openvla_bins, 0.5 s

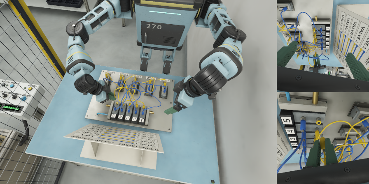R -142 29 881, 51 33 79, -21 -85 49, 11. L 142 33 648, -36 35 86, -40 78 -48, 110. Base. Camera 911, 1 -51 -86

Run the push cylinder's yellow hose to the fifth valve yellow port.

128 134 138 128 128 128 0 128 128 128 128 128 128 254 128 128 128
